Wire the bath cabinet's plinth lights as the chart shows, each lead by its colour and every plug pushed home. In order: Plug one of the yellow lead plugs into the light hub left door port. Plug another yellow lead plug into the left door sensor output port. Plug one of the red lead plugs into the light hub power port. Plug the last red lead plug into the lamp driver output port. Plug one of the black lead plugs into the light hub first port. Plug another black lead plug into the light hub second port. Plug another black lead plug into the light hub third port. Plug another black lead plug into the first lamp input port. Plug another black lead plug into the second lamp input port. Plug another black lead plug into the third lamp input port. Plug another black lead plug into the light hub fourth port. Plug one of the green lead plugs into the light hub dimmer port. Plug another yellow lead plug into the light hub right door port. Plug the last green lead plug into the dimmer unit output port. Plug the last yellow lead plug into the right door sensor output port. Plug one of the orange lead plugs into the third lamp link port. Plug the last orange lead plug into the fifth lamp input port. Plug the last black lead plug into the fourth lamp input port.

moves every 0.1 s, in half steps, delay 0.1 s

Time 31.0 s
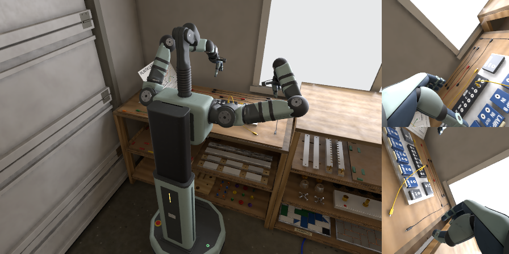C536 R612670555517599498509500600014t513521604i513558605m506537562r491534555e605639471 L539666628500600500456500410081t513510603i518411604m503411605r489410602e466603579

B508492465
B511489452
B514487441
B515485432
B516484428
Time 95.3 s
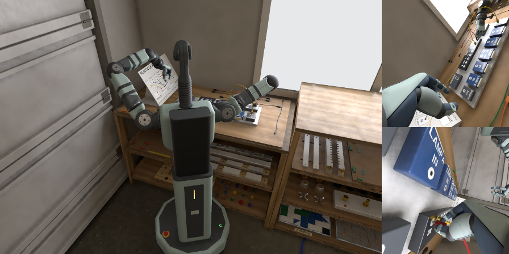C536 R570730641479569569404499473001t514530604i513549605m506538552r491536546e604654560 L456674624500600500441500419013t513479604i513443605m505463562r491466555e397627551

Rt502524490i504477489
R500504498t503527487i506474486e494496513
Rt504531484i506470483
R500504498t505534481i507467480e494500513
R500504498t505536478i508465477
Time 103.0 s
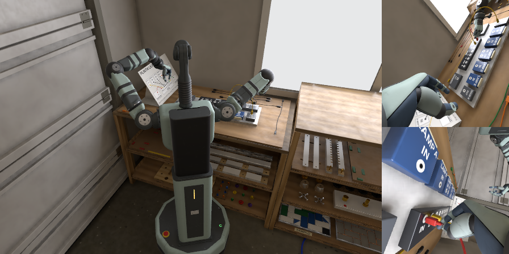C536 R568727642479569570404499472000t510543600i516533601m505538553r491536547e598648565 L456674625500600500441500419013t513479604i513443605m505463562r491466555e397627551

hold
R503496494499500504500
R505494493497500508500t507520488i505480485m500499501r500500501
R507494493497500508500t505504498i501497497m500499504r500499504
R507492491497500508500t503487504i497515503m500498507r500500505
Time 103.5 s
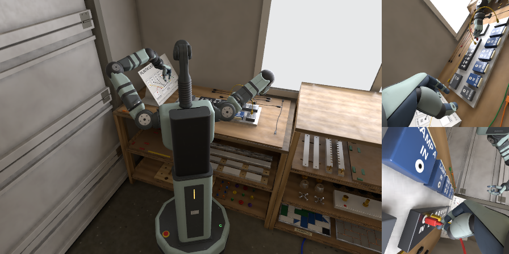C536 R569726642476569569404494472000t510543600i516533601m505538553r491536548e600651565 L456674625500600500441500419013t513479604i513443605m505463562r491466555e397627551

R509492491497500510500t503482505i497520504m500499507r500498506
R509490491497500510500t505478506i497522504m500500505r500498505
Rt508479505i498516503m500501504
Rt502494502i499504501
Rt500501500i500499500m500500501
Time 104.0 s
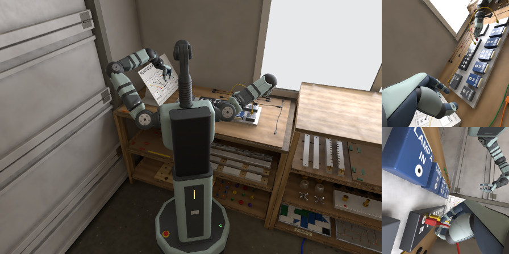C536 R571725641471568567405486473009t513524605i513555605m505537562r492534555e602654563 L457674624500600500441500419013t513479604i513443605m505463562r491466555e397627551

Ri500497500
hold
hold
hold
hold
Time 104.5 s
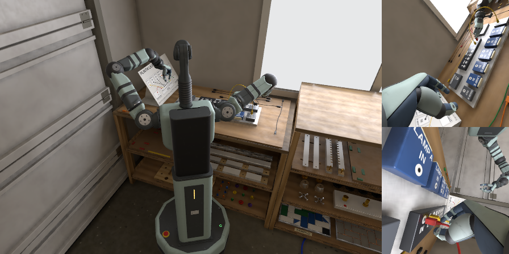C536 R570725641471568567405487473007t513525605i513553605m505537563r492533555e602654563 L456674625500600500441500419013t513479604i513443605m505463562r491466555e397627551

hold
Rt499503500i500496500
Rt499505500i500495500
R498496498
Rt501504499i501496499
Rt501513496i502487495m500500498r500501498
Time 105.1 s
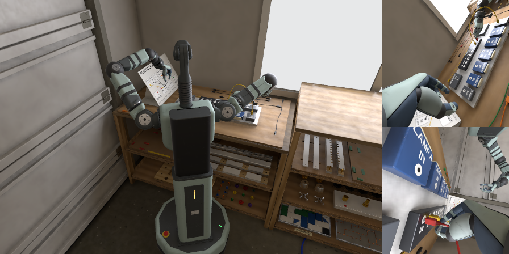C536 R570725641471568567405487473001t512529605i513549606m505537563r492533555e602654563 L456674625500600500441500419013t513479604i513443605m505463562r491466555e397627551

Rt500501500i500499500m500500499r500501500
R498500496t500506498i501494498m500500499r500500499
R498502496t501512495i502488495m500500497r500500498
R500504498t502513495i503487494
R500506498t502510497i502489496r500500498
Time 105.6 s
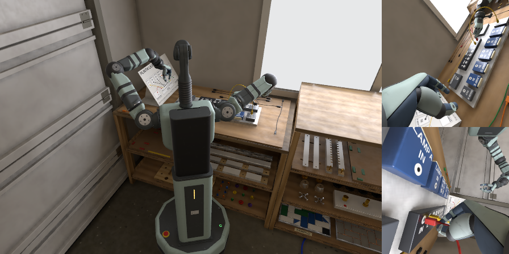C536 R570726642471568567405487473000t512536602i515543604m505537559r492534553e602654563 L456674624500600500441500419013t513479604i513443605m505463562r491466555e397627551

R499506496t502508497m500500497r500500498
R501508494i500491496r500500498
R501508492t502505498i501494497m500500497r500500498
Rt502502500i501496499r500500498
R501506496t502500500i500498499m500500498r500501498
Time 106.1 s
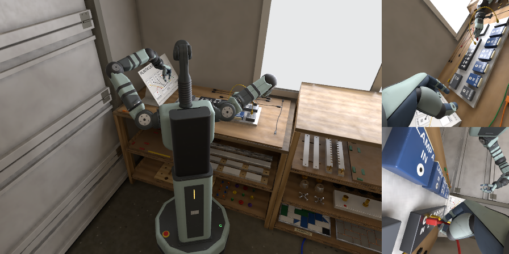C536 R570726641471568568405487472000t511537602i515542604m505537556r492534550e602654563 L456674624500600500441500419013t513479604i513443605m505463562r491466555e397627551

Ri500498500m500501498
Rt502499501i500499500m500500499r500501499
Rt502498501i500501500m500500501r500500501
Ri500501500m500499503r500500502
Rm500500503r500499503
Rt501499501i500501501m500500503
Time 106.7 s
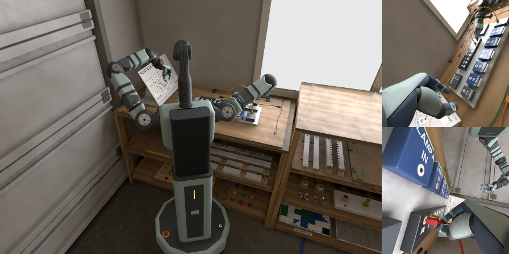C536 R570726641471568568405487473000t512534603i514543604m505537555r492535550e602655563 L456674624500600500441500419013t513479604i513443605m505463562r491466555e397627551

Rt501498501m500500503r500499502
Rr500500502
Rm500500502
hold
Rm500500502r500500501
hold
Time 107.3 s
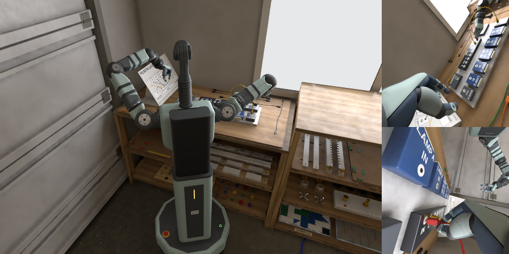C536 R570726641471568568405487473000t512533604i514545605m505537560r492534553e602655563 L456674624500600500441500419013t513479604i513443605m505463562r491466555e397627551

hold
hold
hold
R502504498500500498500
R502504500499500496500r500500501
R502504500499500494500
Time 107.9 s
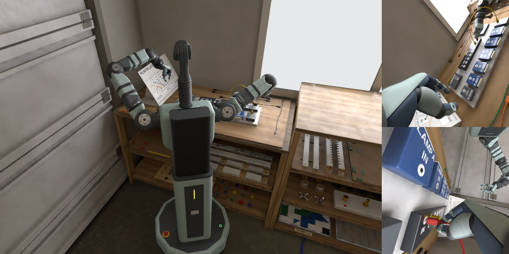C536 R570726641471568568405487472000t512533604i514545605m505537561r492534554e602655563 L456674624500600500441500419013t513479604i513443605m505463562r491466555e397627551

R502506500501502494500
R502506498501502494500
R501506496499500494500
R501510496499500494500
R503512494
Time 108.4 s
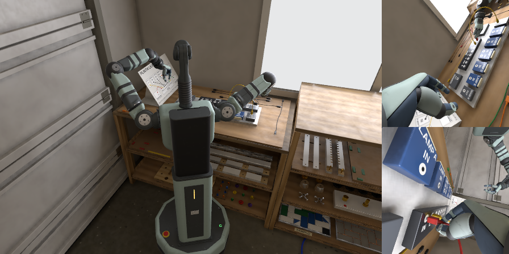C536 R571726642475568568404492472000t513533604i514546605m505537561r492534555e601652564 L456674624500600500441500419013t513479604i513443605m505463562r491466555e397627551

R503512494
hold
R503512496
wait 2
R504512498
R502514500
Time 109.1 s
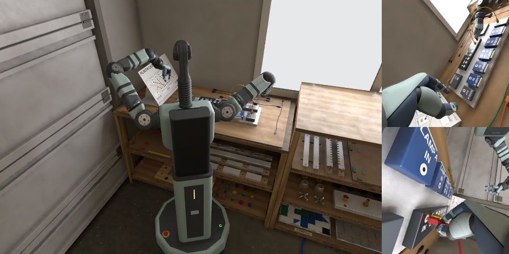C536 R571727642475568569404493472000t512533604i514546606m505537561r492534555e600652564 L456674624500600500441500419013t513479604i513443605m505463562r491466555e397627551

hold
R502508500
R502502498
R501502496
hold
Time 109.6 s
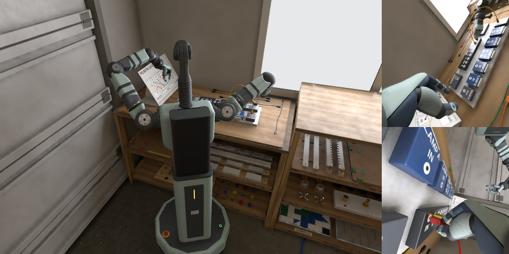C536 R571728642476569568404493473000t511531605i513548606m505537561r492534555e600652565 L456674625500600500441500419013t513479604i513443605m505463562r491466555e397627551

hold
hold
R499498494i500497499
R497496494t502498500i500500499m500500501
R498496496t502495500i500504499r500500501
Rt502495500i500505499m500500501
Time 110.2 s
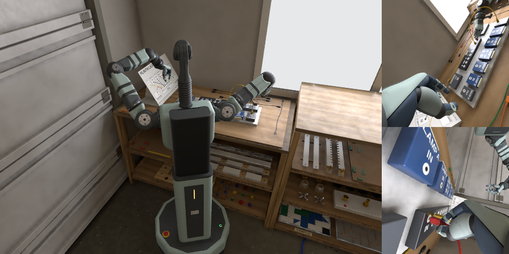C536 R571728642476569568404493473000t511530605i513549606m505537561r492534555e600652565 L456674625500600500441500419013t513479604i513443605m505463562r491466555e397627551

R497492494t501495500m500500501
R495488493t500498500i499503500
R495488493i499501500
R497488494
hold
